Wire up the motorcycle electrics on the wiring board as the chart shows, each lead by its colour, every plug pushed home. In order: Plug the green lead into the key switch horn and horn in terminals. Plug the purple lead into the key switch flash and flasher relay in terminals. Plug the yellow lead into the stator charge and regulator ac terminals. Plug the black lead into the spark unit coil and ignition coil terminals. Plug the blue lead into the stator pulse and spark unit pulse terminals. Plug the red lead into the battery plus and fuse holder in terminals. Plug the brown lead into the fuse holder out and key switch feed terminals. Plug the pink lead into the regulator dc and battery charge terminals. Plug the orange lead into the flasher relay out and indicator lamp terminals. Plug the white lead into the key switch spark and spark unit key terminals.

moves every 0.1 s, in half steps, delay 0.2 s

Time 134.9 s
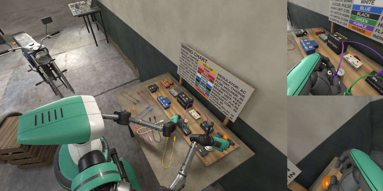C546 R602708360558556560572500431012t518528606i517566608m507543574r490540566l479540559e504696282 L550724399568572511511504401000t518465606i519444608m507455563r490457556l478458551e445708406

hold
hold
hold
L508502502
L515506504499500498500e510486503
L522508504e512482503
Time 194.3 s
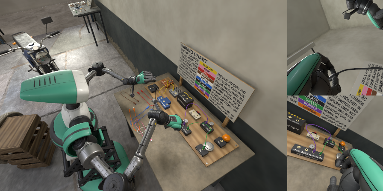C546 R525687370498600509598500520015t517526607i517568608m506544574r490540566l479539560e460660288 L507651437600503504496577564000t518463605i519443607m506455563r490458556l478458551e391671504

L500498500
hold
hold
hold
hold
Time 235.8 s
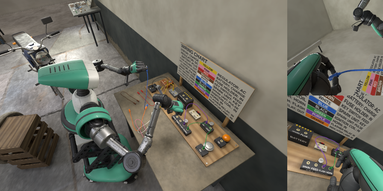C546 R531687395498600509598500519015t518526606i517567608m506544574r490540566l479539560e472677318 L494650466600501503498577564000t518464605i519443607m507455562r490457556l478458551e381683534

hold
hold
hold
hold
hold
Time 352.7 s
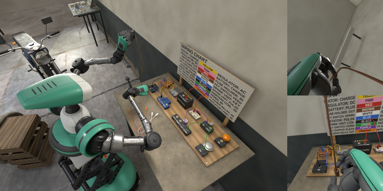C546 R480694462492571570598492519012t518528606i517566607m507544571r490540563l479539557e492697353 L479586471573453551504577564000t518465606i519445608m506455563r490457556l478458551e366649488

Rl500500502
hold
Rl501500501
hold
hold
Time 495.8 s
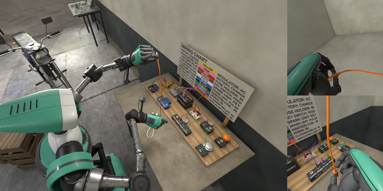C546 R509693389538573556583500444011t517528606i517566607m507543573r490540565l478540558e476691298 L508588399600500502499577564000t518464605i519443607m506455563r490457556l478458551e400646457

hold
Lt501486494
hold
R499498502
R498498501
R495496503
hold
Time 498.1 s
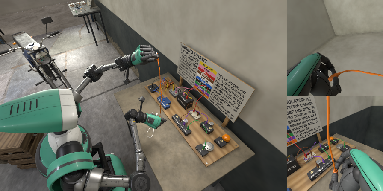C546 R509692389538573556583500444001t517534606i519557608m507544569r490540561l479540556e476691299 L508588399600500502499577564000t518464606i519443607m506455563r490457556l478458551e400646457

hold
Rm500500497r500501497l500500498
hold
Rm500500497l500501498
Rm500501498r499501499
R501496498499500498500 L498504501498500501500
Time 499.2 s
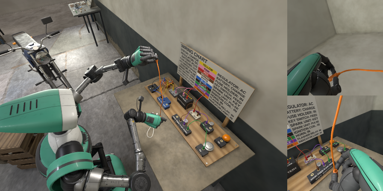C546 R509689389542572555583494445002t517534606i518557608m507545563r490543556l478542551e476690299 L507591400600503500497581559000t518464606i519443607m506455563r490457556l478458551e399649458

R510438486485498465500e509462488 L476568541459512520500
R510432486484496460500e508462486 L473570547454512523500
R512428485482496460500e507460483 L474574549452514524500e458568526
R510428484480496459500e505464481 L472576550452514524500e450564524
R512428485482496460500e502464478 L472578550451514522500e447562519
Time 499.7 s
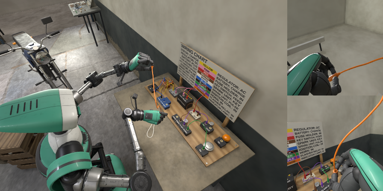C546 R513672385563562547577459451002t517534606i518557608m507545563r490543556l478542551e479680295 L501610412597519485485596525000t518464606i519443607m506455563r490457556l478458551e391668465

R510432486482496458500e500466475 L474580549451514522500e446562515
R510432484482498458500 L481582540452514524500
R511434482482496458500 L484582529452514524500
R512432485482496458500 L490582514452514524500
R510434486482496460500 L498584501452514524500
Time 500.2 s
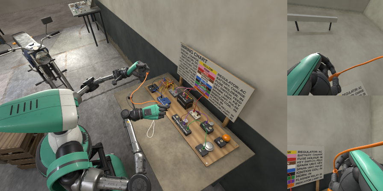C546 R516656381580545540560430461002t517534606i518557608m507545563r490543556l478542551e479673291 L495628421590526466469594490000t518464606i519443607m506455563r490457556l478458551e380681468

R507432489482496460500e494472469 L506582487452514524500
R505432495482496458500e493470471 L513580476452514524500
R504430499482496458500 L521578462452514524500
R504430501482496458500 L526580449453514522500
R501430504482496460500 L529582439453512522500
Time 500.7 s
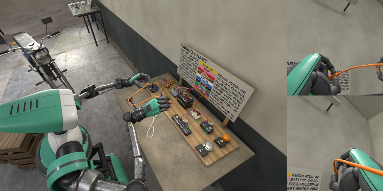C546 R519638379590520538531408475002t517534606i518557608m507545563r490543556l478542551e478666283 L495649419579524444448574458000t518464606i519443607m506455563r490457556l478458551e376696465

R500428508482496460500 L528582435452512524500
R497428510482496458500e494476484 L525580432452512524500
R495430511482494458500e493476486 L522578433452514524500
R495432511482494458500e493478486 L521576437454514523500
R496432514482496460500e495478495 L522572442457512521500t502486494
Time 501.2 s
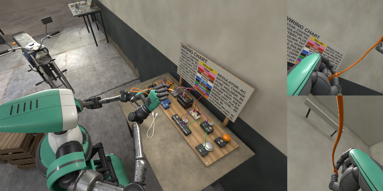C546 R519617381591491540493400493002t517534606i518557608m507545563r490543556l478542551e476660278 L502671401567509426428535440000t518464606i519443607m506455563r490457556l478458551e383718446

R498432516482496460500 L520564448462510519500
R498430516482494458500 L518554455469508514500
R500432515482494460500 L513542466476506512500
R501434513483496462500 L509530475483504510500
R499444510486496467500e498476508 L504518485490504506500
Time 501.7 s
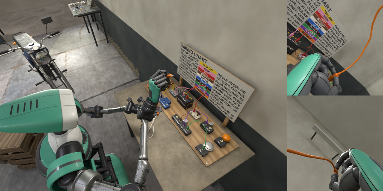C546 R518599385582466547458409508002t517534606i518557608m507545563r490543556l478542551e476655278 L507686388560494420420505440000t518464606i519443607m506455563r490457556l478458551e385727433

R498454508489496472500t502518490i504482487 L502508494496502501500
R498464506491498479500 L500500500
R499474504493498486500
R498482501496498491500
hold
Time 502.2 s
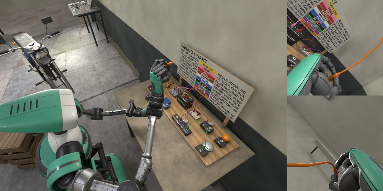C546 R518588387573454552440421515001t517534606i519557608m507545563r490543556l478542551e475651279 L508688386559492419419500441000t518464606i519443607m506455563r490457556l478458551e385728431

hold
R500498500
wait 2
Li504516488
Lt501493497i502509494
Lt500501500i501500500
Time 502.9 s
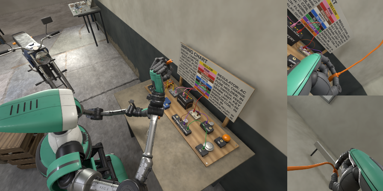C546 R518586388571453553438423515001t517534606i519557608m507545563r490543556l478542551e475650280 L508688386559492419419500441000t518464606i519443607m506455563r490457556l478458551e385728431

Li500499500
Lt500501500i499498500
Lt500502500i499498500
Lt500503500i499497500
Lt499508501i499492500m500501505r500501502l501502502
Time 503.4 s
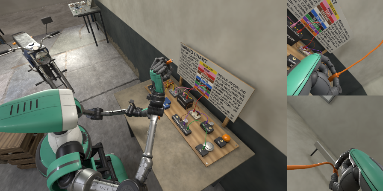C546 R518586388571453553438423515001t517534606i519557608m507545563r490543556l478542551e475650280 L508688386559492419419500441004t518466606i518441607m506455563r490457556l478458551e385728431

Lt499506501m500501506r500502506l500502505
Lt499504500m500500506r500501504l501502505
Lm500500506r500503504l500500502
Lm500500505r500502504l500500502
hold
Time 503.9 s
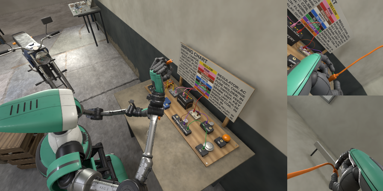C546 R518586388571453553438423515001t517534606i519557608m507545563r490543556l478542551e475650280 L508688386559492419419500441014t517474607i517433607m506456569r490459561l479461556e385728431

L495500503m500500502
L489498509r500499502l501500502
L488498515503500503500e489490526
L487500517510500509500
L489500518517500513500l500500501
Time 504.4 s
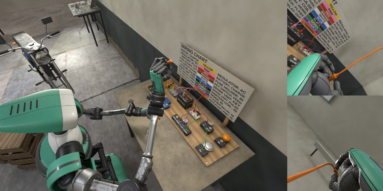C546 R518586387571453553438423515001t517534606i519557608m507545563r490543556l478542551e475650280 L506688388559493419419500441014t517474607i517433607m506457574r490460565l479461559e384727433

L491500512522500516500
L492498508530500520500
L492498508535502524500
L493498511538502527500
L493500511542500530500
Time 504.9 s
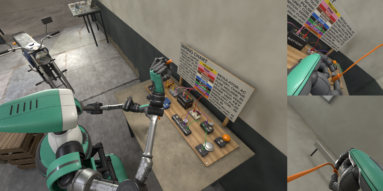C546 R518586388571453553438423515001t517534606i519557608m507545563r490543556l478542551e475650280 L504689391559515420419500441014t517474607i517433607m506457574r490460566l479461559e384722441

L492500508544500530500
Ri504482486 L492500508545500533500e545436527
R498500499498500499500 L494500509542500530500e544438520
L495498509534500526500
L497500505526500519500
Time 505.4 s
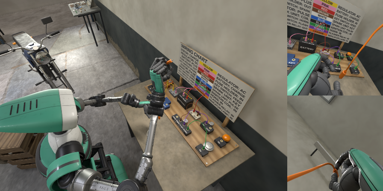C546 R517586388571453553438423515001t517534606i519557608m507545563r490543556l478542551e475650280 L502691394548560435419500441014t517474607i517433607m506457574r490460566l479461559e395705450

R500498500 L497498503519500513500
L498500501512500508500
hold
hold
hold
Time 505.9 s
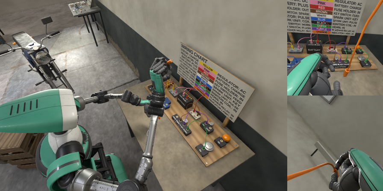C546 R518586388571453553438423516002t517534606i519557608m507545563r490543556l478542551e475650280 L501692395540573445419500441014t517474607i517433607m506457574r490460566l479461559e400699451

hold
L513498491
L524498480
L528498472
L524500471
L518500478
L510500484
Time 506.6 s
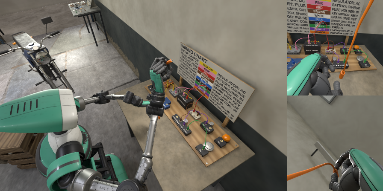C546 R517586388571453553438423516002t517534606i519557608m507545563r490543556l478542551e475650280 L505692392540573445419500441014t517474607i517433607m506457574r490460566l479461559e404698448

L505498491
hold
hold
hold
L500498500t500495500i500505500
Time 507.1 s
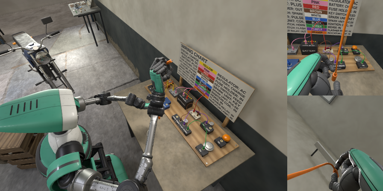C546 R518586388571453553438423516002t517534606i519557608m507545563r490543556l478542551e475650280 L507692388540573445419500441014t517474607i517433607m506457574r490460566l479461559e407698445

hold
L501498498i500505500
L501500498t500498500i500505500
Li500505500
Lt501498500i501505500
Lt501497500i501505500
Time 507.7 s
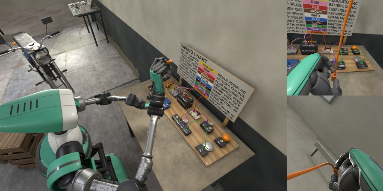C546 R518586388571453553438423516002t517534606i519557608m507545563r490543556l478542551e475650280 L508692388540573445419500441006t517469607i518439608m506457574r490460566l479461559e407698445

L501500498t500496500i500505500
Lt500498498i500503498
Rt503518491 L500498500t501490494i502509493m500500497r500500498l500500498
Lt502484490i504515489r500500497l501500497
Lt502483490i503516489m500500497r500500497
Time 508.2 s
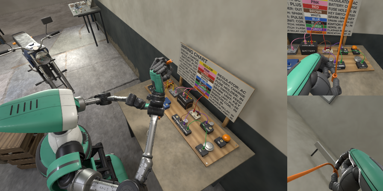C546 R518586388571453553438423516002t517534606i519557608m507545563r490543556l478542551e475650280 L508692388540573445419500441002t517467607i518444608m506457574r490460566l479461559e407698444

Lt502486494i503514492m500500497r500500497l501499497
Lt501492497i502510495m500500497r500500497
Lt501494498i501508496m500500497r500500497l500500498
Lm500500497r500500497l500500498
Lt501493497m500500497l500500498
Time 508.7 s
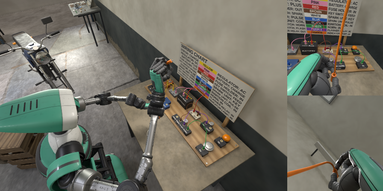C546 R518586388571453553438423516001t519534607i519557608m507545563r490543556l478542551e475650280 L508692388540573445419500441000t517465605i519444608m506456569r490460561l479460555e407698445

Lt501494498i502507496r500500498
Lt500497499i500503498m500500501r500499500
Lt500500499i499500500r500500501l500500501
Lt500501500i499499500
Lt500502500i500499500
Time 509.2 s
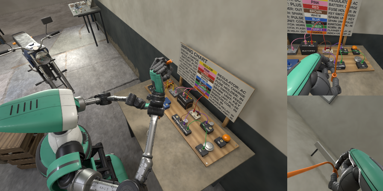C546 R518586388571453553438423516001t519534607i519557608m507545563r490543556l478542551e475650280 L508692388540573445419500441001t517466606i518443608m506456566r491460558l479460553e407698445

Lt500503500i500498499
Lt500505501i500496499m500500501r500500501l500500501
Lt500506501i499492499m500500502r500500503l500500502
Lt500503500i499494500m500500505r500500504
Lm500500505l500500502
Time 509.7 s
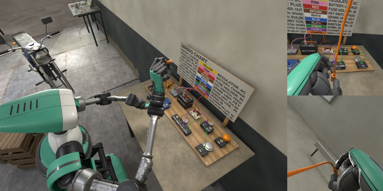C546 R518586388571453553438423516001t519534607i519557608m507545563r490543556l478542551e475650280 L508692388540573445419500441008t517470606i518439607m506456568r491460560l478460554e407698445

Lt500499500m500500504r499500503
Ll500500502
L500500500m500500501r500500502
Ll500500502
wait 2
Rt500518490i504482486 L498498501l501501501
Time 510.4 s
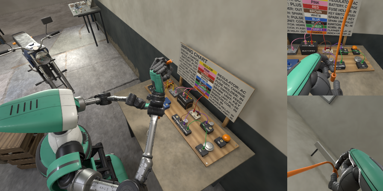C546 R518586388571453553438423516001t519534607i519557608m507545563r490543556l478542551e475650280 L508692388540573445419500441012t517472607i517434608m506457574r490460566l478460559e407698444

L495496505
hold
hold
hold
L498500499t500497500i500503500
L496498499t500495500i500505500
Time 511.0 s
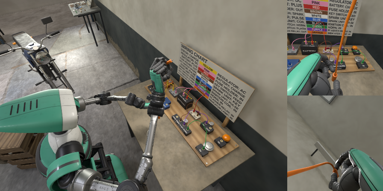C546 R517586388571453553438423516001t518534607i519557608m507545563r490543556l478542551e475650280 L507691389540573445419500441012t517472606i517434608m506457574r490460566l479461560e407698445

hold
L500500500i500505500
Li500505500
L500500500t500499500i500505500
Lt500497500i501505500
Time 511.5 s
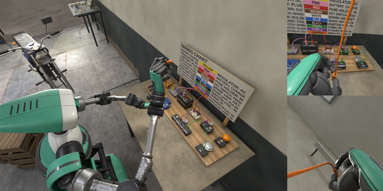C546 R517586388571453553438423516001t518534607i519557608m507545563r490543556l478542551e475650280 L507692389540573445419500441004t517467607i518440608m506457574r490460566l479461560e407698445

Lt501498498i501503498
Lt501490494i502509493m500500498r500499498l500500498
Lt502484490i503515489m500500497r500500497
Lt502483490i503516489m500500497r500500497l501500497
Lt502481490i504518489m500500497r500500497
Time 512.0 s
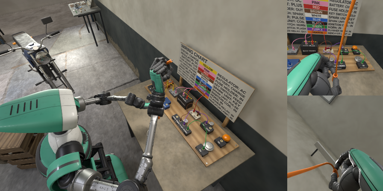C546 R517586388571453553438423516001t518534607i519557608m507545563r490543556l478542551e475650280 L507692389540573445419500441001t518466606i519443608m507457573r490460565l479461558e407698445

Lm500500497r500500497l501499497
Lm500500497r500500497 B501498500
Lt502481488i504518487m500500497r500500497l500500498 B504492499
Lm500500497r500500497l500500498 B508482498
B512472497
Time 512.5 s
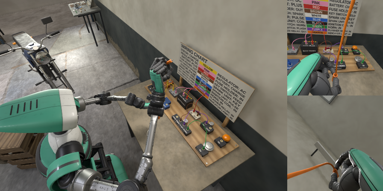C546 R518586388571453553437424516001t518534607i519557608m507545563r490543556l478542551e476650279 L507691389540573445419500441001t518466606i518443609m507457568r491460560l479460554e408698444

Lm500500497r499499498l500499498 B516463497
B519455496
B522447495
Lt502482489m500498499r500498499l500499499 B525442494
B527437494
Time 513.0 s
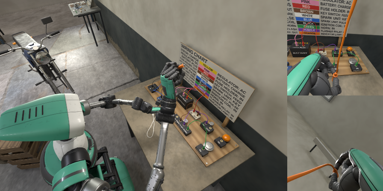C546 R533586374571453552438423516001t518534607i519557608m507545563r490543556l478542551e491650263 L522692375540573445419500442001t518465606i519443609m507456563r490459557l479459552e425698430

B528434493
B529433493
B529433493
B528435494
B526438494
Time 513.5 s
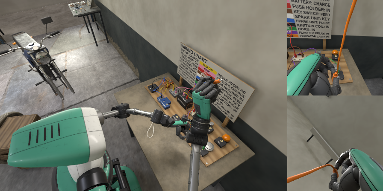C546 R557587349572453551438423518001t518534607i519557608m507545563r490543556l478542551e511650243 L547692351539573444417500444002t518466606i519443609m507455563r490458556l478458551e448698410

B524443494
B522449495
B519457496
B515465496
B511474497
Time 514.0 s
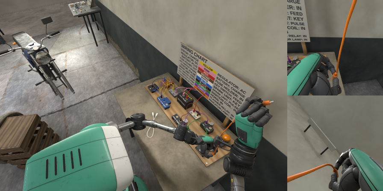C546 R583587323573453549439423519001t518534607i519557608m507545563r490543556l478542551e534650218 L572692325537574443416500445002t518466606i519443609m507455563r490458556l478458551e474698387

B507485499
hold
hold
hold
hold
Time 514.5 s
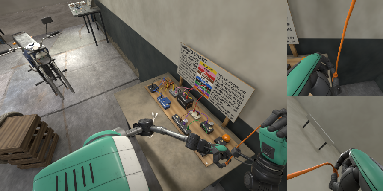C546 R592587313574453549439423519001t518534607i519557608m507545563r490543556l478542551e542650209 L582692315537574443416500446002t518466606i519443609m507455563r490458556l478458551e484698378

hold
hold
hold
hold
L499490502
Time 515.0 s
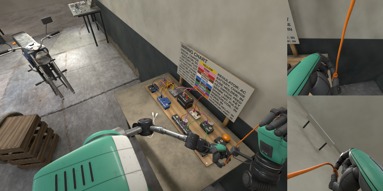C546 R592587314574453549439423519001t518534607i519557608m507545563r490543556l478542551e542650209 L581692316537573443416500446002t518466606i519443609m507455563r490458556l478458551e484698378

L499482502
L500482515500498500500
R500500500 L500492531500496500500
R498510506502500507500 L499502549500494500500
R500520515507500514500 L496510559500494500500
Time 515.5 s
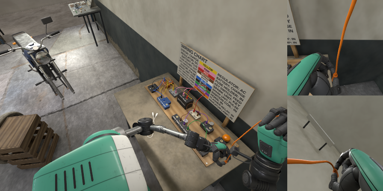C546 R591586314574453549439423519001t518534607i519557608m507545563r490543556l478542551e542650209 L581689317537573443416500445002t518466606i519443609m507455563r490458556l478458551e485697379

R500534523512502524500 L497516572500492500500
R501542527515502529500 L499520581498492499500
R502550532516502533500 L498524593498490499500e455506537
R504552532517502536500 L497526603500490500500e450502540
R502554532517504538500 L496526609500488500500e448502538
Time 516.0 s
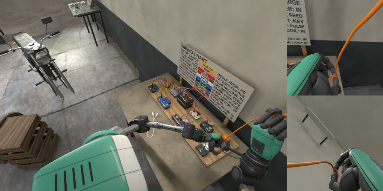C546 R592593318580461545451414514001t517535606i519556608m507545563r490543556l478542551e544653212 L581692333541573445420500440002t518466606i519443609m507455563r490458556l478458551e477699385

R500552531517504538500 L496526609500488500500
R500554531519504538500e511512544 L496526609500488500500
R500554531519502538500e510512548 L498526607500488500500
R502556532517502538500e509516552 L496526607499488498500
R502554532517502538500e507520550 L497528605499488498500
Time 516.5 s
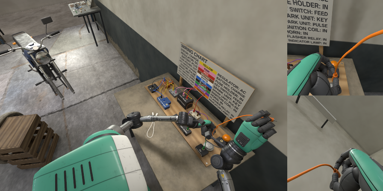C546 R593607325590483539481402501000t516535606i519556608m507545563r490543556l478542551e547657222 L580699360546573449426500433002t518466606i519443609m507455563r490458556l478458551e465699393

R502554532517504538500e505520551 L497524603500488500500
R502554532519504538500e503522557 L499520597500490500500
R504554532519504538500e501522556 L497516588500490500500
R504556530517502538500t504516491e499522551 L494518577500490500500
R505552528517502536500e496520545 L495512563500492500500
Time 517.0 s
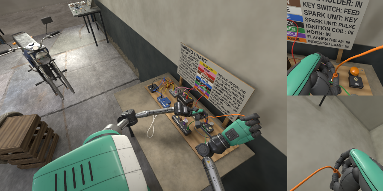C546 R593622333593508537514402486000t516536606i519556608m507545563r490543556l478542551e549662235 L579705386551572453433500426002t518466606i519443608m507455563r490458556l478458551e457699398

R503554526517502538500e494522544 L499508551501494498500
R505556528519504538500e493524548 L499508535
R504556530517504538500e491522547 L500506525500496500500
R506556531517502538500e490522545
R507554529517502538500e489522541 Lt503482490i504519486
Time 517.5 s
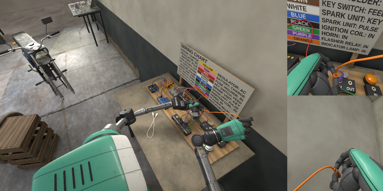C546 R595638341587532538544415471000t516536606i519556608m507545563r490543556l478542551e548667247 L579708402554572456437500422002t518466606i519443609m507455563r490458556l478458551e455698399

R505560528519502538500e487524540
R503564528517502536500e488524538
R504574530517502536500
R507586529517502538500
R509596527517502538500
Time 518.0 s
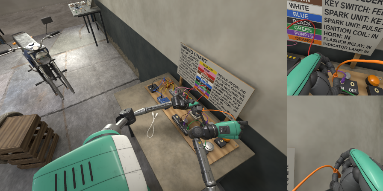C546 R595654349573552543568439459000t516536606i519556608m507545563r490543556l478542551e545673258 L579709403554572457438500422002t518466607i519443608m507455563r490458556l478458551e455698399

R510604525517502536500e484538521
R512608526516502533500
R514608525514502531500t505516492
R514610525513502528500
R515612523512502526500e482536514
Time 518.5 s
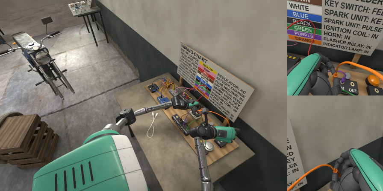C546 R598682357553567552582473450000t516536606i519556608m507545563r490543556l478542551e539686265 L579709403554572457438500422002t519466607i519444608m507455563r490458556l478458551e455698399

R513610522510502523500e482530514
R513608520509502519500e487520511
R515594521508500515500e493502511
R522580516e497488512
R524560513501500504500e496482514
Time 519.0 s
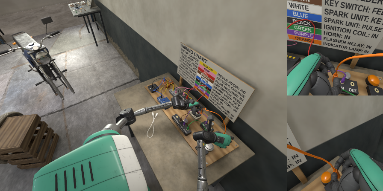C546 R600708363541571557585494447000t519535606i519556607m507545563r490543556l478542551e536692268 L579709403554572457438500422002t519466607i519444608m507455563r490458556l478458551e455698399

R521550508e496486515 L498500499500502500500
R517534505500500500500e497490512
R512522503e495494509
R506510502e497496503 L500498500
hold
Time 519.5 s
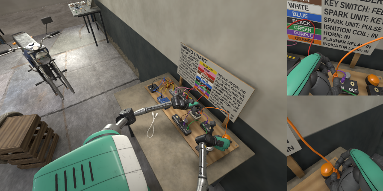C546 R605724366538572558585498447000t519535606i519556607m507545563r490543556l478542551e535689272 L578709403554572456437500422002t519466607i519444608m507455563r490458556l478458551e454698399

hold
hold
hold
hold
hold
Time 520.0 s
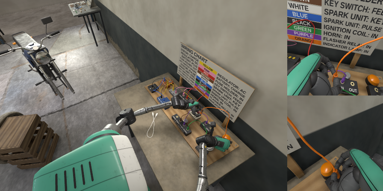C546 R606725366538572558585498447000t519535606i519556607m507545563r490543556l478542551e534688273 L579709403554572456437500422002t519466607i519444608m507455563r490458556l478458551e455698399

hold
hold
hold
R505504505501500496500
R509508513500500492500
